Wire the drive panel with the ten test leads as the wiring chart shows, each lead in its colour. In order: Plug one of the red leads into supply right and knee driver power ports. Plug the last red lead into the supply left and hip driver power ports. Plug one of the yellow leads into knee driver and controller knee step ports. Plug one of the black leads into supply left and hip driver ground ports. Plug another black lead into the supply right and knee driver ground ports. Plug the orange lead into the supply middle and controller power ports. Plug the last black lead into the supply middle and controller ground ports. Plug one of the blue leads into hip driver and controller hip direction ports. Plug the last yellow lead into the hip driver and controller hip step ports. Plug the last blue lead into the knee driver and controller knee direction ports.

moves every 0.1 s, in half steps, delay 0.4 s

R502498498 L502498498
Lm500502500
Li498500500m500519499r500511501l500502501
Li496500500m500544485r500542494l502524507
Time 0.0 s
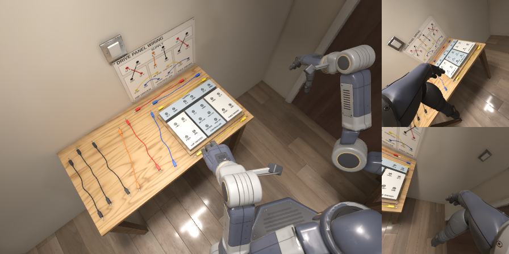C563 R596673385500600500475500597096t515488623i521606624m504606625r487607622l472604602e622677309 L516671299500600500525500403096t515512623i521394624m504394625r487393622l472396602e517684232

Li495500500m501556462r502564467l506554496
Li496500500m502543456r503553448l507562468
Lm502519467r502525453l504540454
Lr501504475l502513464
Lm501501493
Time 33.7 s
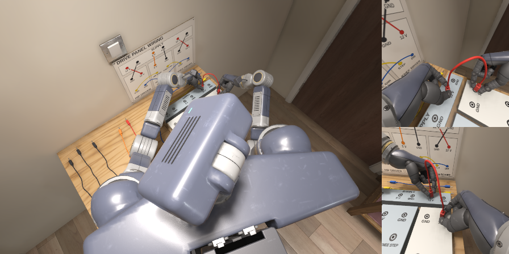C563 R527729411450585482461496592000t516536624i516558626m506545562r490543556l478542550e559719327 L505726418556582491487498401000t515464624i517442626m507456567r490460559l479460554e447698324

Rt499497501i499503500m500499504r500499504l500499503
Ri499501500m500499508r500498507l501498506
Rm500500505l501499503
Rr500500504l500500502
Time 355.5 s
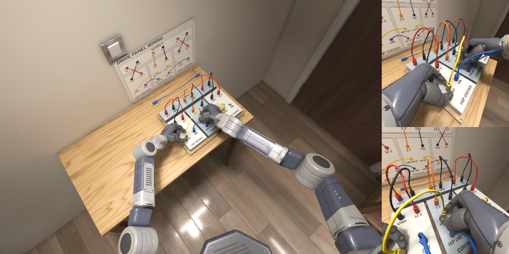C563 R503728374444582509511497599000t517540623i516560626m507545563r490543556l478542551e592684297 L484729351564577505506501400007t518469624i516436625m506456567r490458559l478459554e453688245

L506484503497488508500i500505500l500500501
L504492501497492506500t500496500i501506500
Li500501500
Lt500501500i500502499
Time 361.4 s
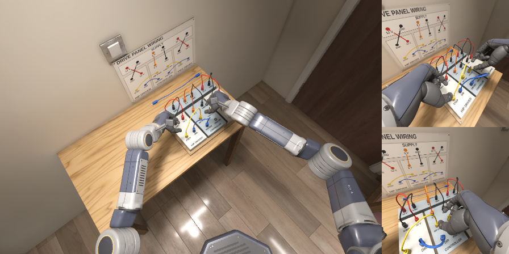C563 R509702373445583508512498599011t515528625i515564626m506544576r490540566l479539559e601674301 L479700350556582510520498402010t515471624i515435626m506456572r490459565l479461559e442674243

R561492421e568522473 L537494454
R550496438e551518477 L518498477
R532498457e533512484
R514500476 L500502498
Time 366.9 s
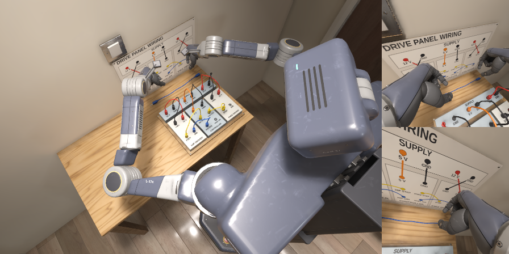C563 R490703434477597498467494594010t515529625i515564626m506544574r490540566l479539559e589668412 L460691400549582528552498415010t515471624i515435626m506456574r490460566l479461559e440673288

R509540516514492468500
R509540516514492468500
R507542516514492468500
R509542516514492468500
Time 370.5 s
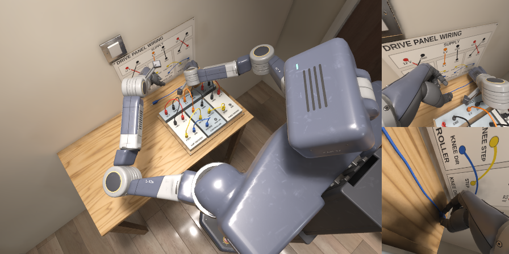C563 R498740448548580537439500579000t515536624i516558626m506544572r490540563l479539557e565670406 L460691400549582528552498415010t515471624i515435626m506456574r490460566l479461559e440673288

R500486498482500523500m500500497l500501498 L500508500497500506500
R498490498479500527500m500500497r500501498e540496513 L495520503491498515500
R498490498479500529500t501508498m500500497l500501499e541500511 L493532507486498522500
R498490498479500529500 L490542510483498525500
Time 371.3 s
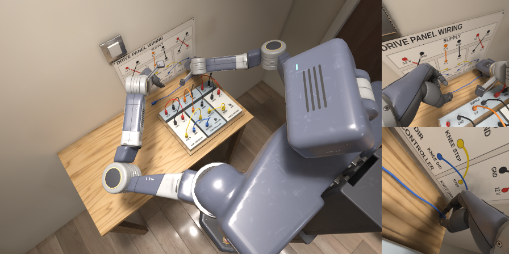C563 R497735447528594521438500579001t514535624i516557625m506544565r491540558l479540553e577669410 L458696401541588523553498415010t515471624i515435626m506456574r490460566l479461559e440671291

R498494498479500529500 L488548510481496529500e516482548
R499494496479500529500 L488548510480498531500e521490551
R499494496479500529500 L488550510480498531500e525494551
R499496496477500526500 L488550510480496531500e531496554
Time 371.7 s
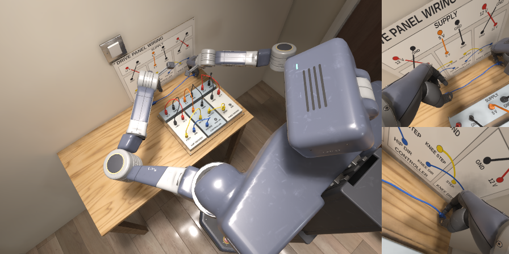C563 R496734446507600505438500579001t515535624i516557625m506545563r490541557l478541552e587673410 L454707403519598510556497417010t515471624i515435626m506456574r490460566l479461559e442667299

R500496498477500526500 L488550510482496531500e535500555
R498496498479500529500 L488548508483498529500
R499498496479500529500 L488544508483498525500
R499496496479500529500e511530484 L491534505486498520500
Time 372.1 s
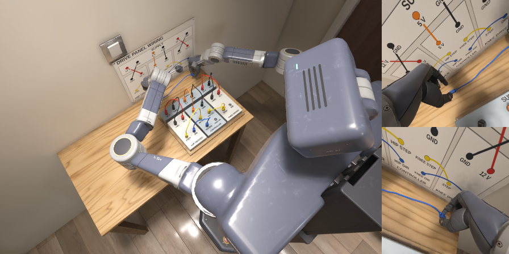C563 R494733445485598489438500579001t515535624i516558626m506545563r490543556l478541552e595678409 L450719405497600495558497419010t515471624i515435626m506456574r490460566l479461559e446664309

R497496493479500529500 L496522501491498515500
R497498495479502527500 L498508500
R497498493479500527500
R497498493481500527500
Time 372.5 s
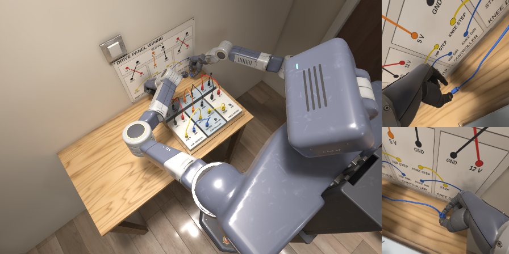C563 R493733444465590472438501579001t515535624i516558626m506545563r490543556l478541552e599685405 L447729407476595481561499420010t515471624i515435626m506456574r490460566l479461559e453665320

R497498493481500525500
R497498495484500520500
R497500495490500512500
R499500496497500508500
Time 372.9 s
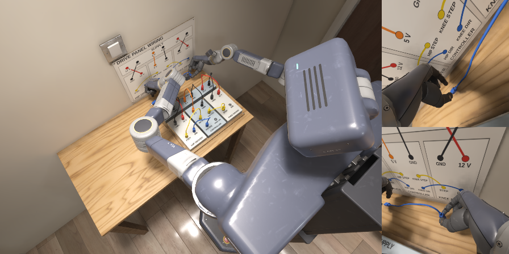C563 R492732443450577461439501579001t515535624i516558626m506545563r490543556l478541552e601693400 L446732408470593476561500421010t515471624i515435626m506456574r490460566l479461559e457666324

hold
R500496498500500500500
hold
Rt502507498i501492497
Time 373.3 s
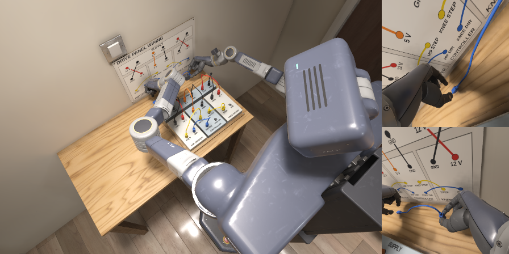C563 R490731442438562452438500579001t515535624i516558626m506545563r490543556l478541552e599698396 L446732408470593477561500421010t515471624i515435626m506456574r490460566l479461559e456666324

hold
L499500496
R499498496
hold
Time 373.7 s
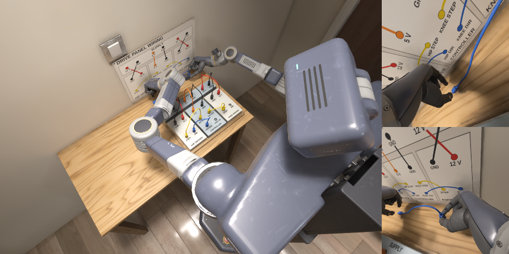C563 R490731442437560451438500579001t515535624i516558626m506545563r490543556l478541552e599699396 L446732408470593477561500421010t515471624i515435626m506456574r490460566l479461559e456666324

hold
hold
L500506498500502500500
L500514498
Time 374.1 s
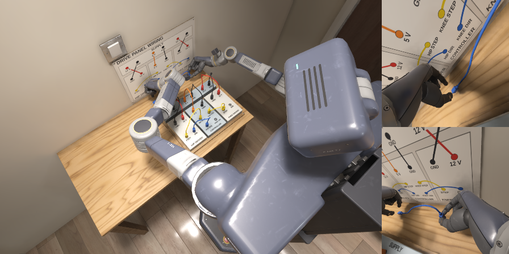C563 R490731442437560451438500579001t515535624i516557625m506545563r490543556l478541552e599699396 L446732407470593477561500421010t515471624i515435626m506456574r490460566l479461559e456666323

L502522498500504500500
L502526498502504500500t500496500i501506500
L502522498t500495500i501507500
L500516498t500495500i501508500
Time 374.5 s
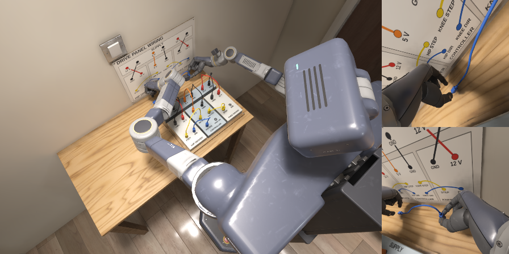C563 R490731442437560451438500579001t515535624i516557625m506545563r490543556l478541552e599699396 L446733407470593477561500421010t515471624i515435626m506456574r490460566l479461559e456666323

L500508498t500495500i501507500
L501504496t500495500i501507500
Lt500494498i501508497
Lt501488495i502513494m500500497r500500497l500500498
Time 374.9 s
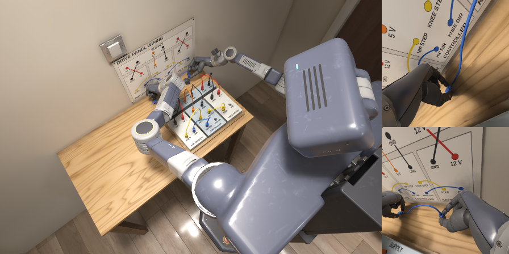C563 R490731442437560451438500579001t515535624i516557625m506545563r490543556l478541552e599699396 L446738408470593478559500419004t515467625i516440626m506456574r490460566l479461559e457669323

Lt502482493i503518491
L500498498i503517493m500500497r500500497l501500497
R500494498 L500494498i503517493m500500497r500500497l501499497
R503490496 L502486498m500500497r500500497
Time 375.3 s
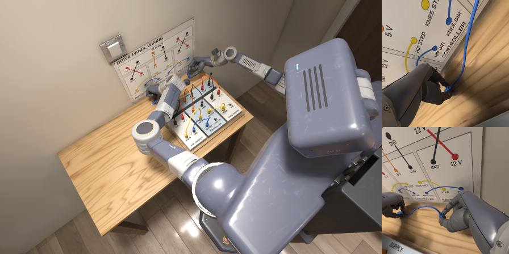C563 R490731442437560451438500579001t515535624i516557625m506545563r490543556l478541552e599699396 L446739407469593478559500419001t515466625i516443627m506456574r490460566l479461559e457670323

R509482497500498500500 L508474499505498497500t502485495i503515495m500500497r500500497l500500498e496486501
R514476500500496500500 L518464503511494494500t501490497i502510497m500500497r500500497l500500498e492484497
R524468502500492500500 L533456506518490489500t501492498i501508498m500500497l500500498e492488497
R530464501500488500500 L545454510523488486500m500500497r500499498l500499498e493492495
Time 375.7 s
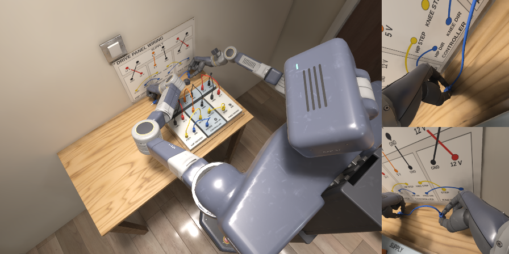C563 R490730442437560451438500579001t515535624i516557625m506545563r490543556l478541552e599699396 L446739408470593478559500419000t515465624i516444625m507456570r490460562l479461556e457670323

R534460502500488500500 L551454511525486484500i501509497m500500497e495494495
R536460502500486500500 L553456511527484483500m500499498l500499499
R536460502500486500500e513474517 L553456511528484481500r499499499l500499499
R536460502500486500500 L551456511528486481500
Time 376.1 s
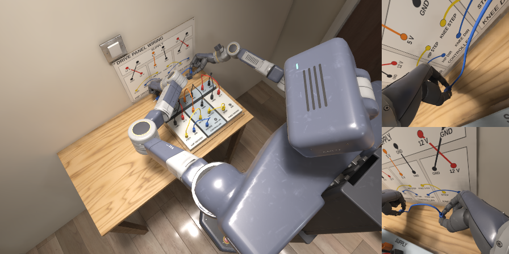C563 R493726442439560449436500577001t515535624i516557625m506545563r490543556l478541552e601697397 L450732409475596484563504422001t515465624i517443626m507456567r490460559l479460553e455667322

R536460502500486500500 L551456511527486483500
R536460502500488500500 L553458509526484482500r500498499
R534462502500488500500 L555458510526484482500e507502507
R534462502500486500500 L553456511527484483500e508500510
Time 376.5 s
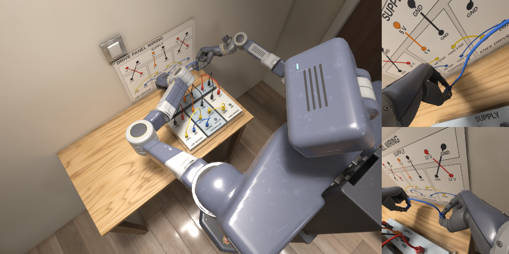C563 R502717443445560442428500569001t515535624i516557625m506545563r490543556l478541552e604693400 L464721413490599505573510433001t515466624i516443626m507455564r490459557l479459552e454666321

R536462502500486500500 L553456511527484483500e512508510
R536460502500486500500 L553458511527486483500e512508510
R536460502500486500500 L553458511527486483500
R534460502500486500500 L553458509527484483500
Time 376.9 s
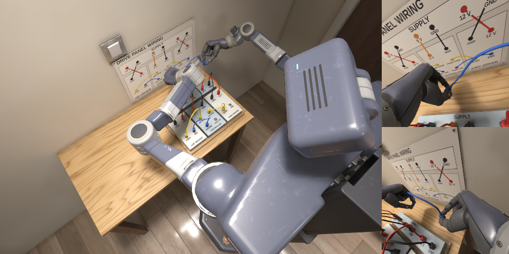C563 R510708444451560437421500562001t515535624i516557625m506545563r490543556l478541552e607688402 L476712417502597525582513444001t515466624i516443626m507455564r490457556l478459551e455667321

R534462502500486498500 L555458510527484483500
R534460502500486500500 L553458511527486483500
R534460502500488500500 L553460511527486483500e527506521
R535462500500488500500 L555460512527484483500e530504524
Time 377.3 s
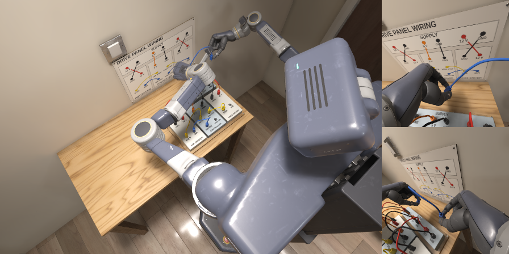C563 R519700445457560433415500553001t515535624i516557625m506545563r490543556l478541552e608683405 L488702421510589545590512457001t515466624i516443626m507455564r490457556l478459551e458668324

R533462500500486500500 L553460509527486483500e534502526
R530464501500488500500 L549464509525486484500
R522472500500490500500 L537472507521490487500
R514482499 L524482504514494492500
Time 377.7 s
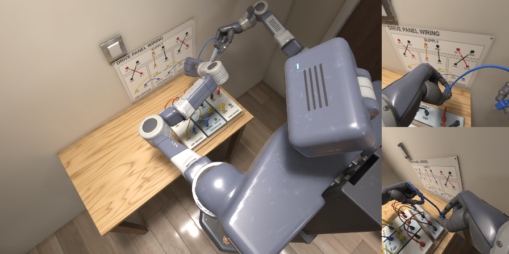C563 R526692446464560429411500545001t515535624i516557625m506545563r490543556l478541552e609677407 L500693425515575564595507470001t515466624i516443626m507455564r490457556l478459551e463671328

R507490497 L510490500
R503496496500498498500t500508498i501493498
hold
hold
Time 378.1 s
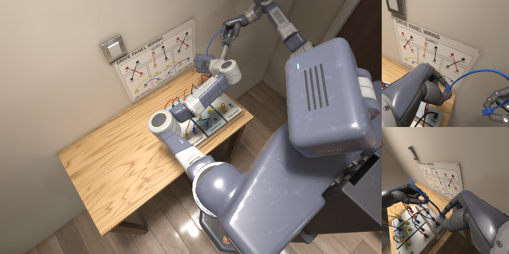C563 R532686447469560426408500538001t515535624i516557625m506545563r490543556l478541552e608672409 L509686427516563576598501479001t515466624i516443626m507455564r490457556l478459551e470672333

B499500500
B493501503
Lt503491497i501508497 B481502509
B467503515
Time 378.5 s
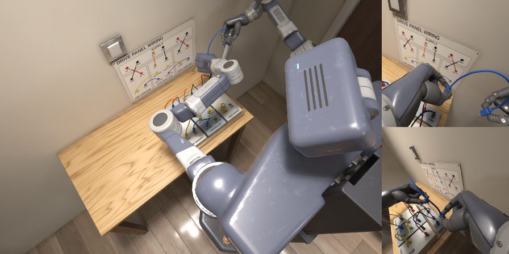C563 R533685447471560426407500537001t515535624i516558625m506545563r490543556l478541552e608670410 L510685428516561578598501480001t515466624i516443626m507455564r490457556l478459551e471672334

B455505520
B447506523
Lt500492498 B442506526
B440505527
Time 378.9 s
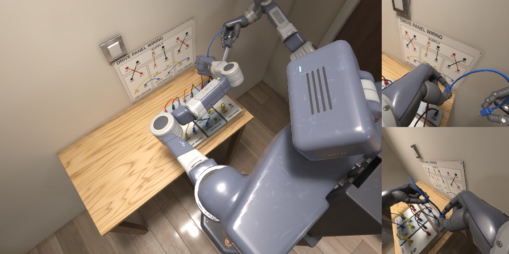C563 R533686443473560425406501535001t515535624i516558625m506545563r490543556l478541552e608671407 L510686423515561578598500481001t516466624i516443626m507455564r490457556l478459551e473672330

B442505526
B447505524
B455504521
B466503516
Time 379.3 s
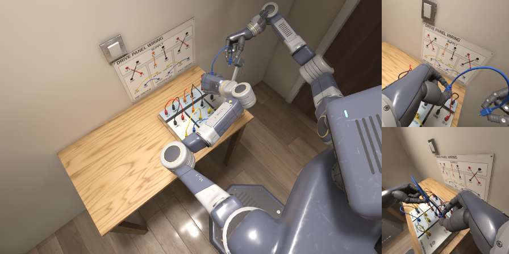C563 R536684422477561424404500529001t515535624i516558625m506545563r490543556l478541552e613671391 L514685401509560579599501488001t517465624i516443626m507455564r490457556l478459551e482672305

B479502509
hold
hold
hold
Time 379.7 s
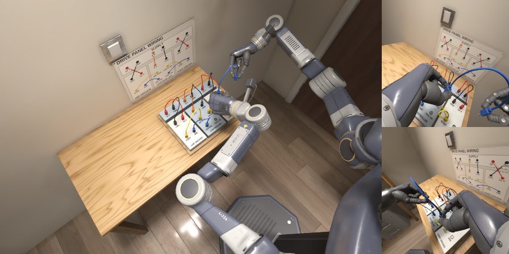C563 R539684400483560422402500522001t515535624i516558625m506545563r490543556l478541552e618670375 L520685377503560580600501495001t516466624i516443626m507455564r490457556l478459551e495672279

hold
hold
hold
R501498496
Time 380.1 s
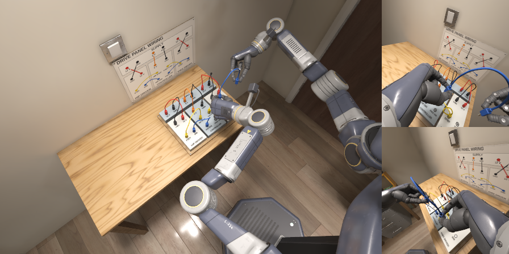C563 R540685396484560422402501520001t515535624i516558625m506545563r490543556l478541552e619670371 L520685373502561579600500497001t516466624i516443626m507455564r490457556l478459551e498672274

hold
hold
L500498498
hold
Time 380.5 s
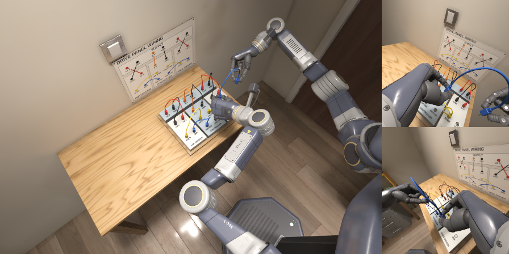C563 R540685395484561422402500520001t515535624i516558625m506545563r490543556l478541552e620671371 L521685372502561580600501497001t516466624i516443626m507455564r490457556l478459551e498672274

hold
hold
hold
R500510498 L499510496502500500500
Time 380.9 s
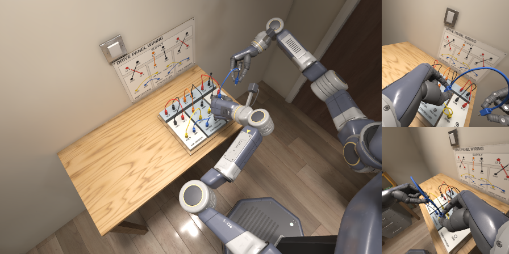C563 R540685396484560422402501520001t515535624i516558625m506545563r490543556l478541552e619670371 L521685373502561579600501497001t516466624i516443626m507455564r490457556l478459551e498672274

R501522496 L499524496504500501500
R499542496500500498500 L499544496506500501500
R496560497 L499560496508500501500e501534484
R496576497502500498500 L499578496510500502500e504540480
R496586497502500498500 L497588495512500502500e508548479
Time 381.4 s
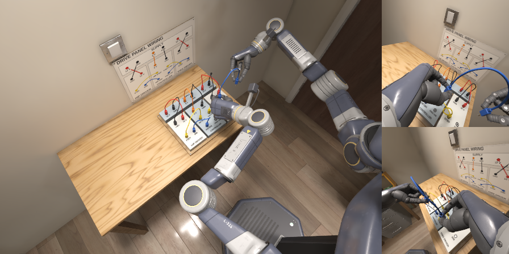C563 R540685396484560422402500520001t515535624i516558625m506545563r490543556l478541552e619671371 L521685373502560580600501497001t516466624i516443626m507455564r490457556l478459551e498672273

R498584498500500498500 L497588495512500502500t499492497e517562473
R498578498501500496500 L499580496510500502500e528572470
R498564498t502509497i502491497 L501566494506500501500t500490497i502511496e531564473
R498550498t502508498i501492498 L501552496504500501500t501489497i502513496m500500499e526550478
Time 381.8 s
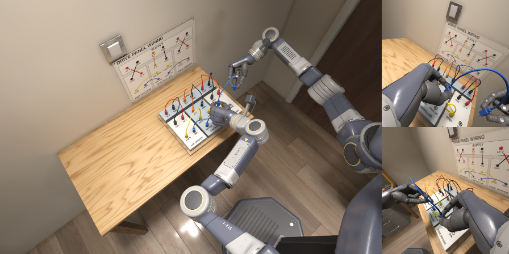C563 R539696396485561422402501520001t515535624i516558625m506545563r490543556l478541552e618676370 L520696373502557582600502497001t516466624i516443626m507455564r490457556l478459551e498680270

R500530498 L498532498t501490498i502511497e519532485
R501516496 L498516498t501492498i501509497e514520490
R501504496502500500500
Lt501491498i501510497
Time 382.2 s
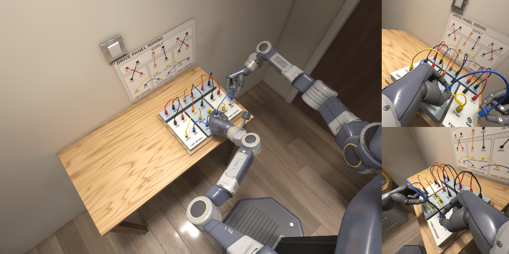C563 R539716396486561422402503520001t515535624i516558625m506545563r490543556l478541552e614680368 L520716372501550587600504497001t515465624i516443626m507455564r490457556l478459551e503694264

Lm500500501
hold
L500500498502500498500
R500500498502500502500 L498502498503500494500
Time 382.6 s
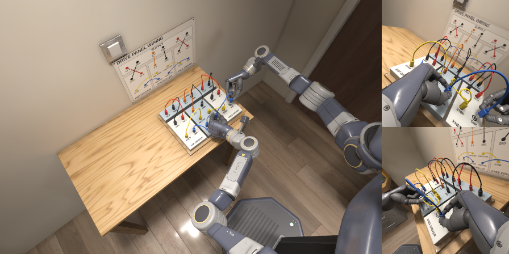C563 R539721396486562422402503520001t516535625i516558626m506545563r490543556l478541552e612681367 L520721373501549587600504497002t515466624i516444626m507455563r490457556l478459551e507699261

R500502498503500505500 L499502496501500492500t502489497
R501504496503502507500 L499504496502500490500
R501506496501502506500 L498506498502500490500e508512491
R501510496501500504500 L498508498501500492500e512516492
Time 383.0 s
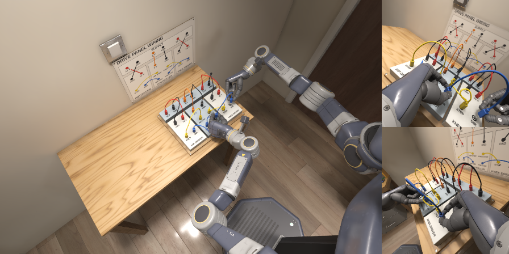C563 R539721396486562423402503520001t516535625i516558626m506545563r490543556l478541552e612681367 L520721373501549587600503497002t514466625i516444626m507455564r490457556l478459551e507699261

R501510496 L498512498e511514494
R501508496 L498510498e509508497
R501504496 L501506496500500500500
Rt500507497
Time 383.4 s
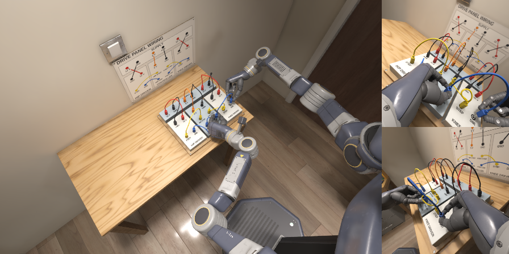C563 R539722397483562424402499521001t516535625i516558626m506545563r490543556l478541552e613683367 L520722373504548588600497497002t515466625i516444626m507455564r490457556l478459551e507701260

R501500496 Li502511496
Lt501487496i502513495m500500499
Lt501485496i502515495
Rt500510497i502490496m500500501r500500501 Lt502480493i504519492
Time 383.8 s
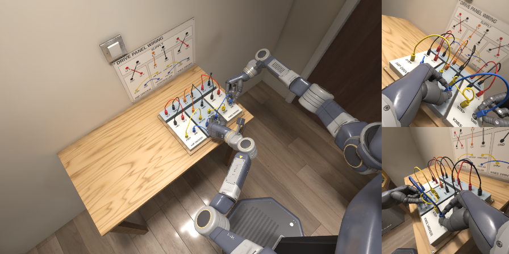C563 R539724396483562424402498521001t516535625i516558626m506545563r490543556l478541552e612683366 L520724373505547588600495497002t515466625i516444626m507455564r490457556l478459551e509703258

Rt501517495i503483493 Lt504468486i506531484m500500501r500500501
R500498498t501520493i504480491 Lt506456475i508542471
Rr500500499 Lt506456475i501541472r499500500
R499498496m500500499 Li506542471m500500499r500500499
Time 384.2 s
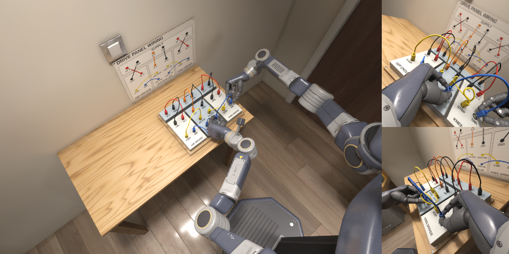C563 R539725396483562424402498521001t516535624i516558626m506545563r490543556l478541552e612683366 L520724372505548588600495497001t515466625i516445626m507455563r490457556l478459551e509703258

R499502496t502522491i498479490l500501499 L496506497
R499506494t504526489i497475487 L496510497
R497512493t506530486i499471484 L496518497
R499522496t508534483i504468481 L497526495
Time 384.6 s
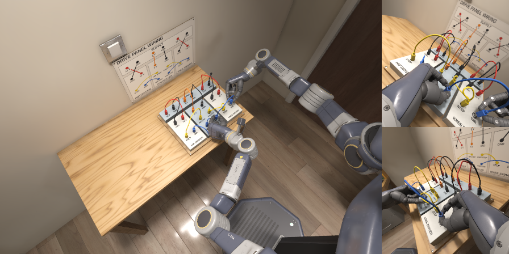C563 R539725397483562424402498521000t515536624i522556626m507545564r490543557l478541552e612683367 L520724372505547588600495497000t511464624i517445626m507455564r490457557l478459551e509703258

R501524496t509537480i506465479 L499530496
R503524494t508540477i508461475 L499536494e513516494
R503524496 L501538494e518520493
R503526496t504539477i508461475 L501542496e518518493
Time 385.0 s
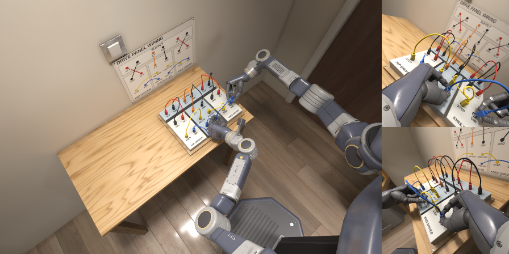C563 R539726396483563424402498521000t513536624i518556625m507545563r490543556l478542551e611683366 L520725372505547588600495497000t512464624i517445626m507455563r490457556l478459551e509703258

Rt504538478 Le513514494
L501540496
hold
hold
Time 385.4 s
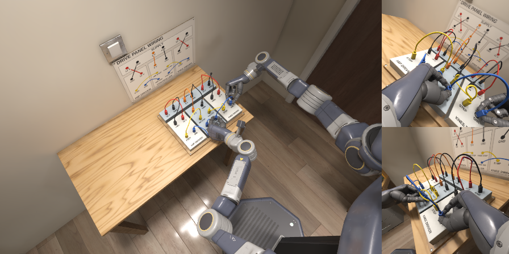C563 R539728396482562424402496521000t518538623i516557625m507545563r490543556l478542551e609683366 L520727372505546589600497497000t516463624i517444626m507455563r490457556l479459551e511705257

Rt503537479
hold
L501534496
L500518498
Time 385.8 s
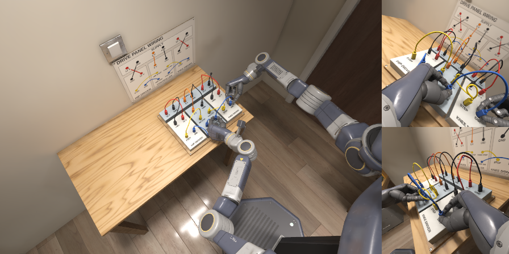C563 R539729396481562424402496521000t518538623i516558625m507545563r490543556l478542551e609683366 L520727372504547588600497497000t518463624i517443626m507455563r490457556l479459550e512706257

L500502498
Rt502537479i509459473 L500498498
R503516494
L500502498
L500506498
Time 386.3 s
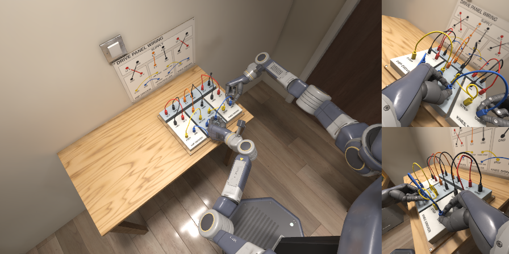C563 R539729396482562424402496521000t518538623i516558625m507545563r490543556l478542551e609683366 L520727372504548588600497497000t518462624i517443627m507455563r490457556l479459550e512706257

L502514498
L503522496
L505532497
Rt501537479i509459474 L505540497
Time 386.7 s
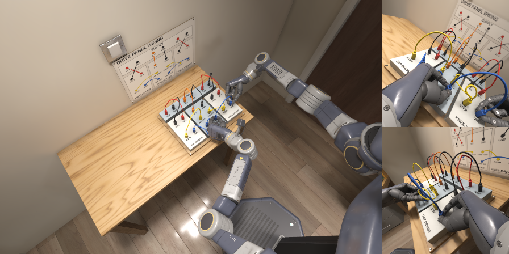C563 R539729396482562424402496520000t519538623i516558625m507545563r490543556l478542551e609684366 L520727372505548588600496497000t516462624i517442627m507455563r490457556l479459551e512706257

L507544497
L507548497
hold
hold
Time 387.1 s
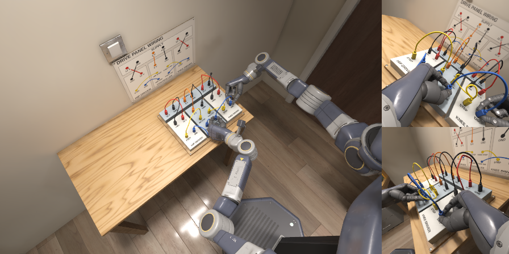C563 R539729396482562424402496521000t518538623i516558625m507545563r490543556l478542551e609683366 L520727372504547588600497497000t517462624i517442627m507455563r490457556l479459550e512706257

Rt501536480i509458473
Li509547470l499499501
hold
hold
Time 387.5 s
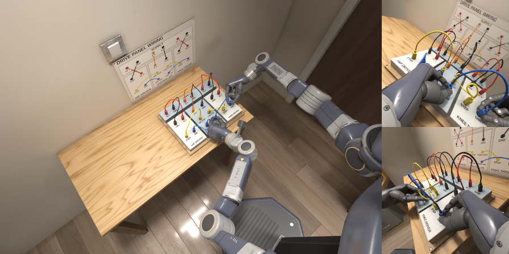C563 R539729396481562424402496521000t518539623i516558625m507545563r490543556l478542551e609683366 L520727372504548588600498497000t519462624i517442627m507455563r491457556l480459550e513706257

hold
L498512500t499465480i509547472e494498497
L496494499t499470484i508544477e490494498
L496490499t497478489i506534484m500500502r500501502l500500502
